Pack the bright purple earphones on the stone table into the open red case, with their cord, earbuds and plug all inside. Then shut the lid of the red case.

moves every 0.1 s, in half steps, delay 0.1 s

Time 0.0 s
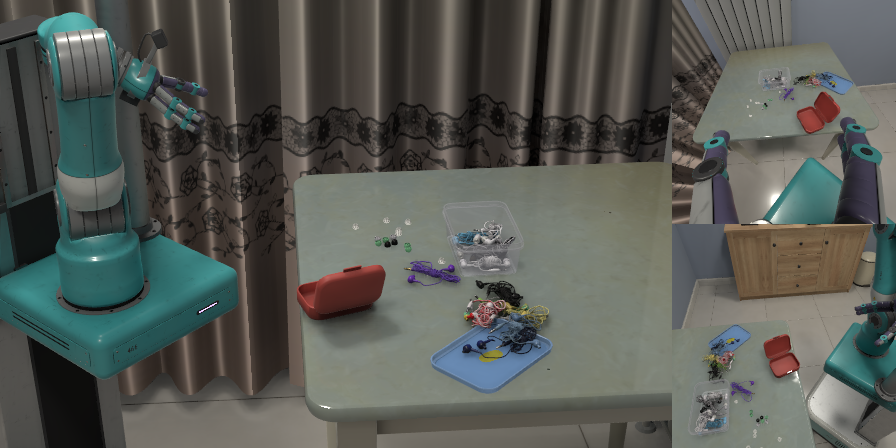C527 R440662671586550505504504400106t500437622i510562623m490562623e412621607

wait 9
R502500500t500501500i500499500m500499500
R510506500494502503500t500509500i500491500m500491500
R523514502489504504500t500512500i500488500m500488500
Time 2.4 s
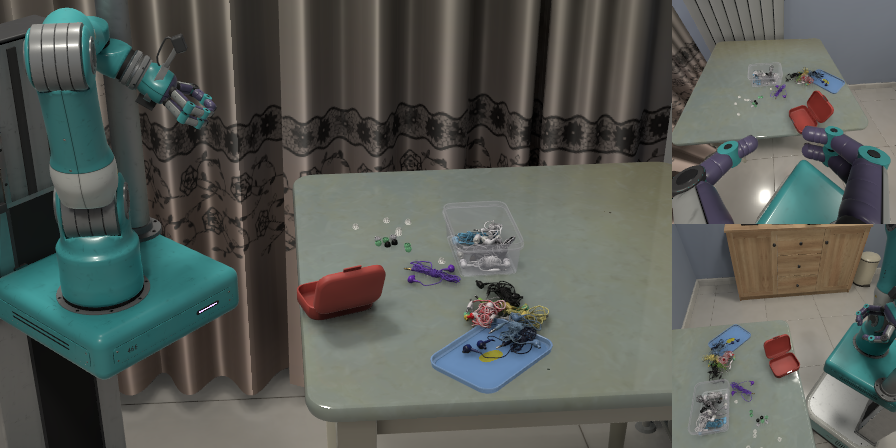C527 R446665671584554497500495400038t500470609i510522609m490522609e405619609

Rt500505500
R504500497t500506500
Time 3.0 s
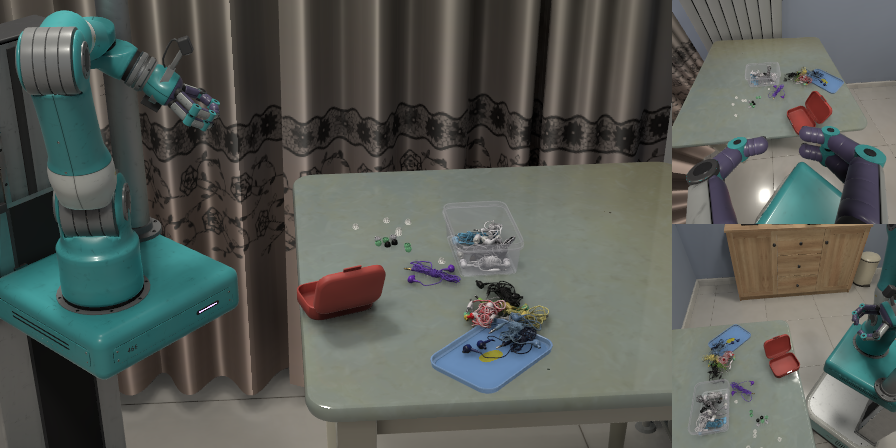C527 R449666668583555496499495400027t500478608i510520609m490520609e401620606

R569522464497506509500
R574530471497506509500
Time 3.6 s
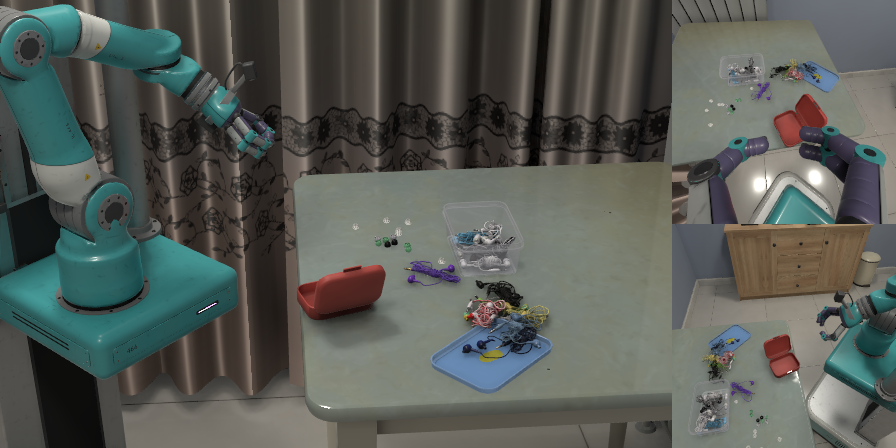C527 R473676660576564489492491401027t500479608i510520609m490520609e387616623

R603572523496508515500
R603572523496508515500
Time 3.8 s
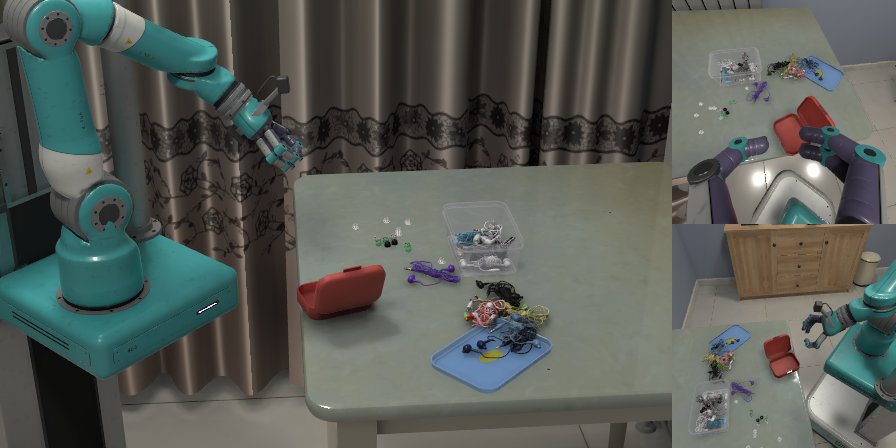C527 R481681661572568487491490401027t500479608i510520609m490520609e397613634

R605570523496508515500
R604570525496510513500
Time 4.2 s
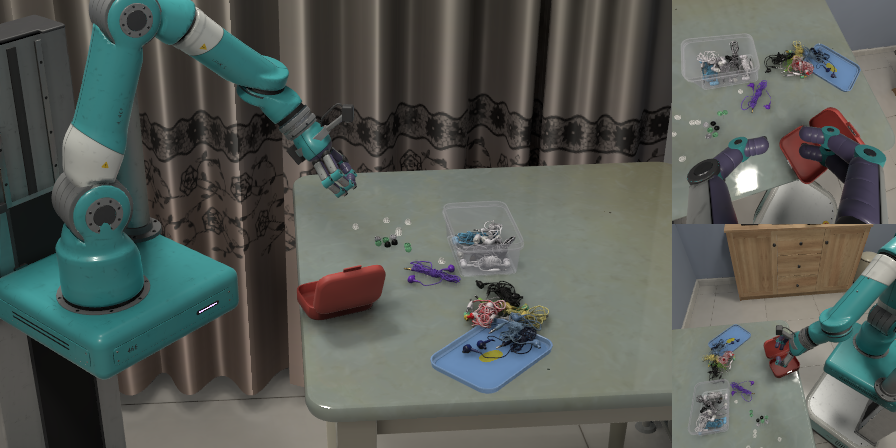C527 R505698666562576479484485402027t500479608i510520609m490520609e423617650

R601574523498508514500
R595578522496508515500
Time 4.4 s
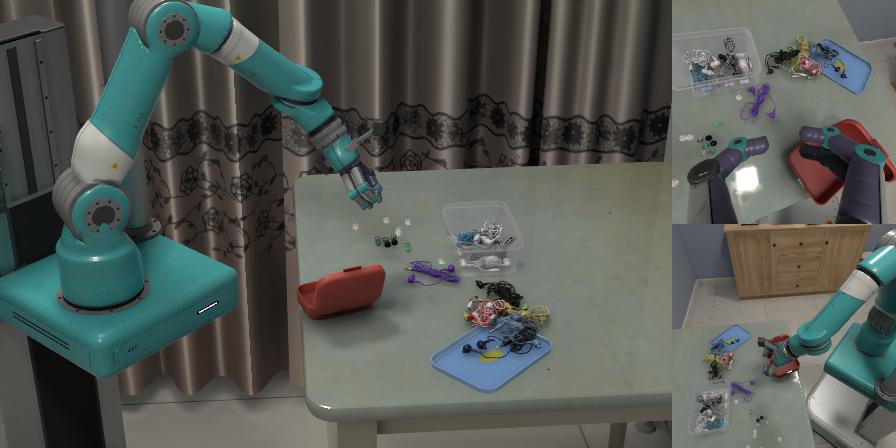C527 R515705668557579476482484403027t500479608i510520609m490520609e435624656

R583580520496508513500
R570578516498506511500
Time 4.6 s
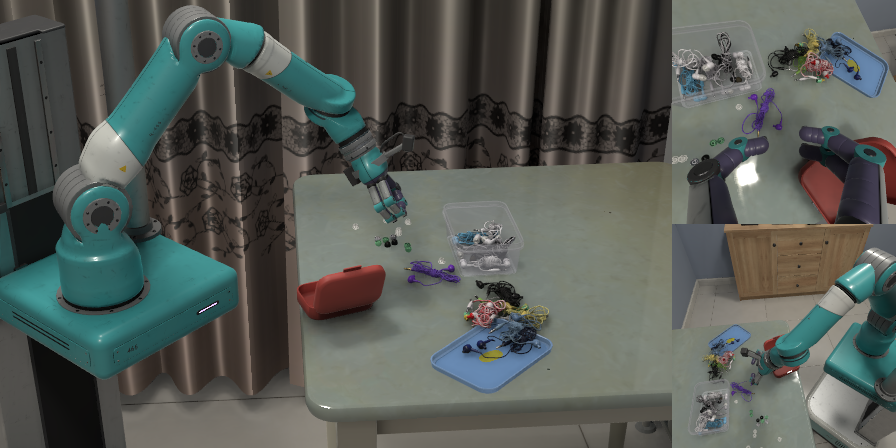C527 R525713670551582473480481404027t500479608i510520609m490520609e446632660

R549562512
R530544507500500502500
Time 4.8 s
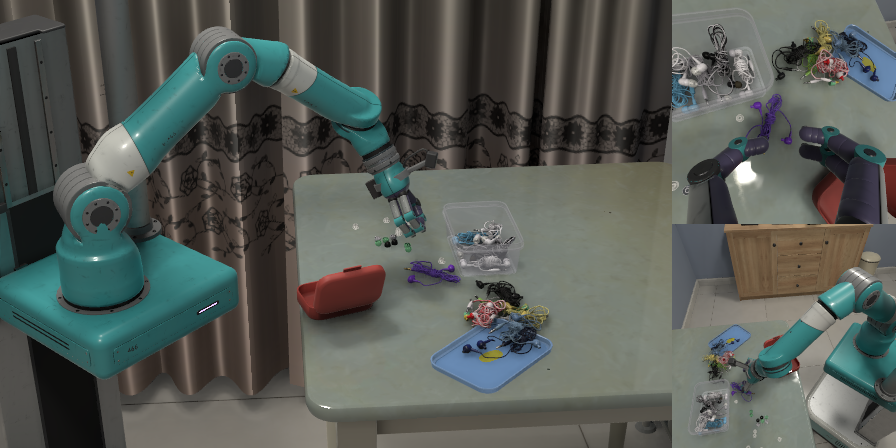C527 R532722672546584471478479405027t500479608i510520609m490520609e454642663

R513522506
hold
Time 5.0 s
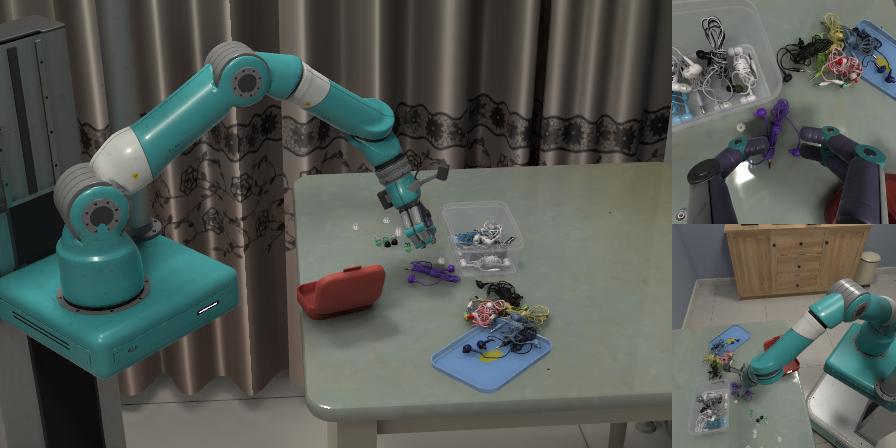C527 R536726673545584471478479405027t500479608i510520609m490520609e458647664

R500500502
hold
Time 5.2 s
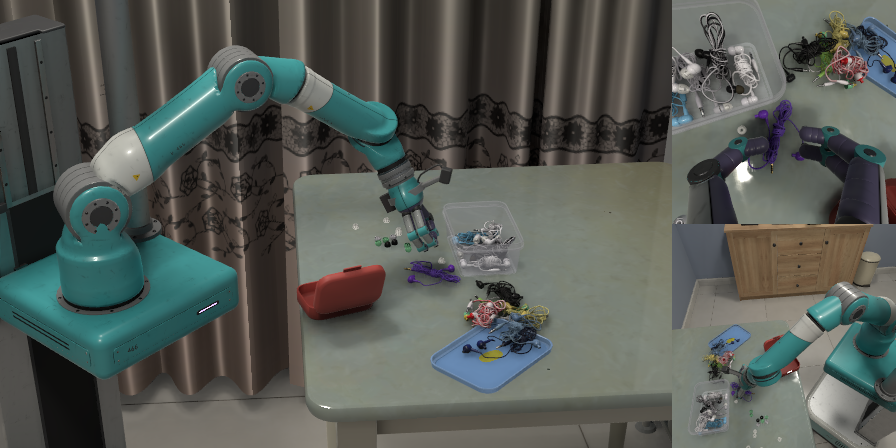C527 R536727673545584471478479405027t500479608i510520609m490520609e459648665

R502504500
R508520497
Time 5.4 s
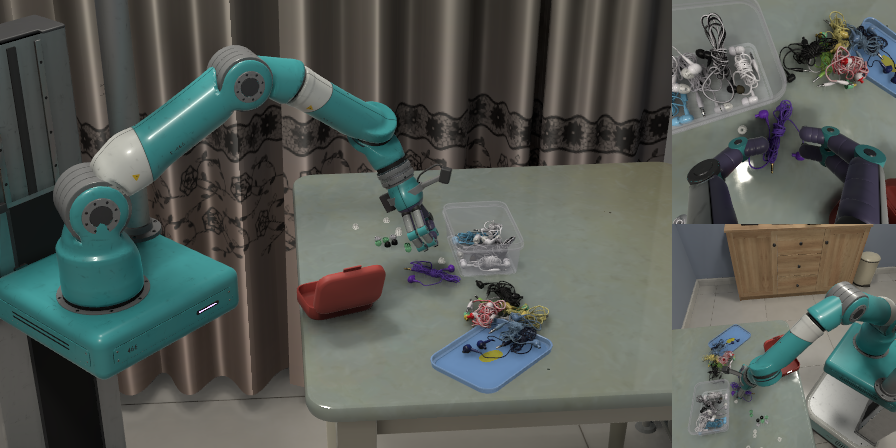C527 R536727673546584471478479405027t500479608i510520609m490520609e459648665

R513540494
R513554494500498500500
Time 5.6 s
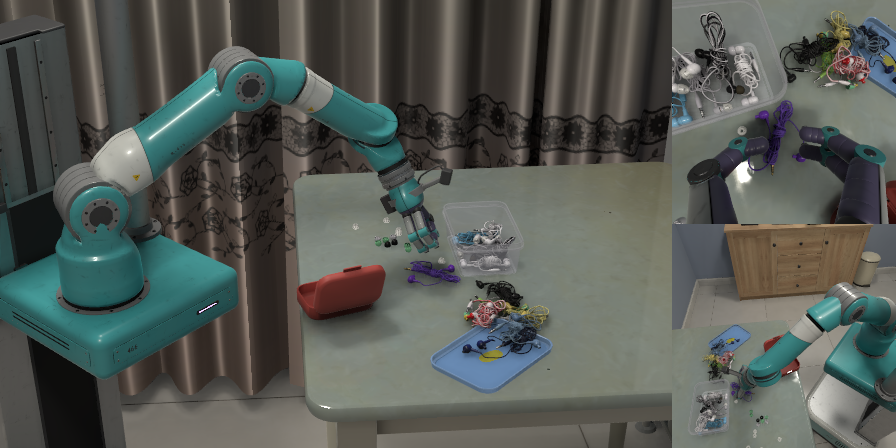C527 R537728673546584471478479405027t500479608i510520609m490520609e459649665

R509556494
R506542497
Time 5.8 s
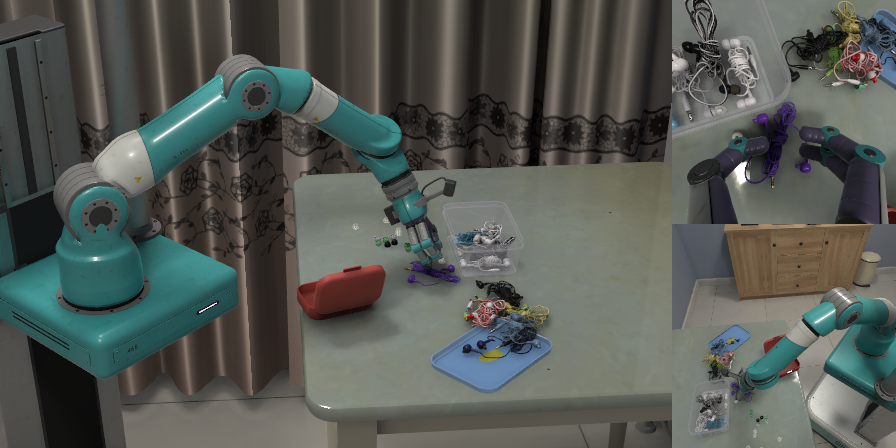C527 R539735672546584471478479405027t500479608i510520609m490520609e461652665

R502528500
R500512500
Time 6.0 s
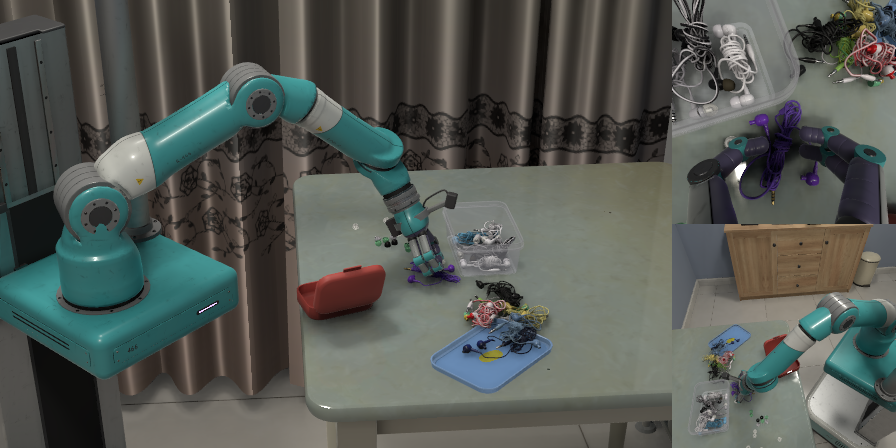C527 R539739672546584471479479405027t500479608i510520609m490520609e463655665

hold
hold
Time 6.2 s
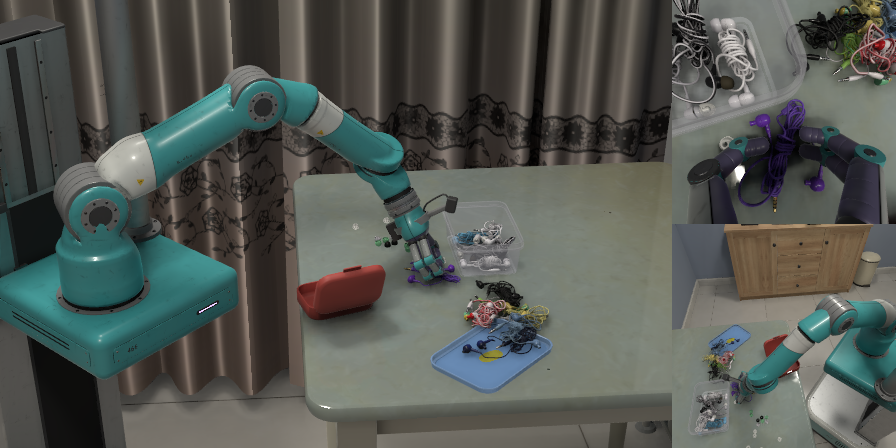C527 R539741672546584471479479405026t500479608i510520609m490520609e463656665

Rt500503501i500495500m500495500
Rt500509501
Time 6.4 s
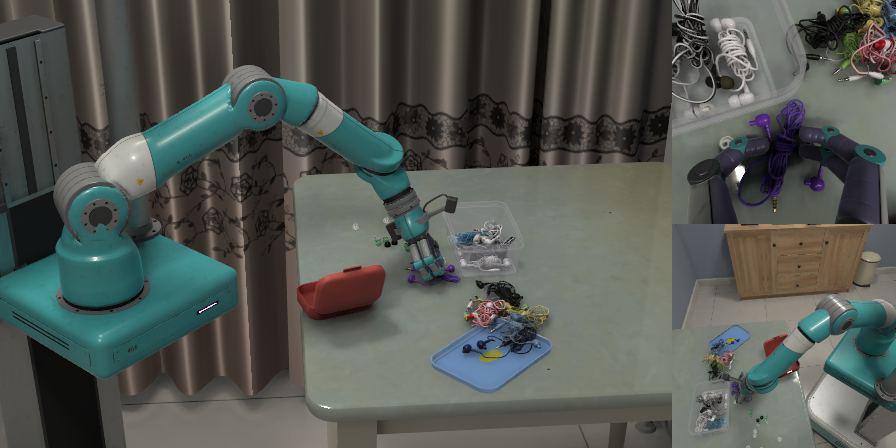C527 R539741672546584472479479404026t500479608i510520609m490520609e463656665

Rt500509500i500495500m500495500
Rt500503500i500495500m500495500
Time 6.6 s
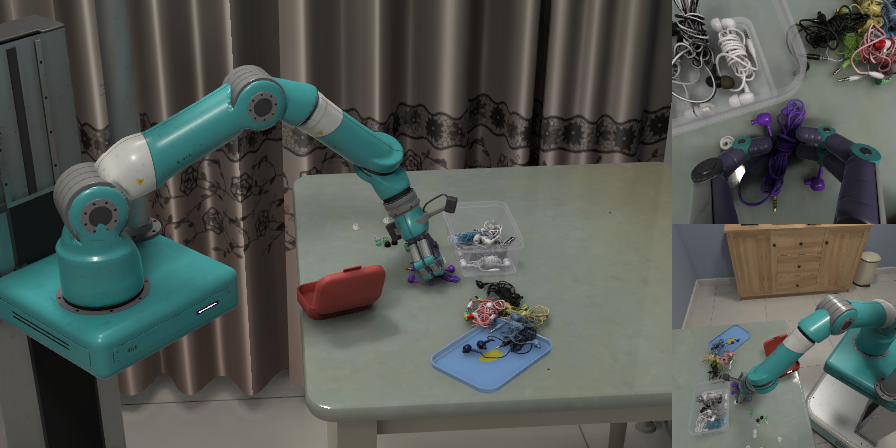C527 R539741672546584472479479404018t500484609i510516609m490516609e463656665

Rt500501500i500495500m500495500
Rt500501500
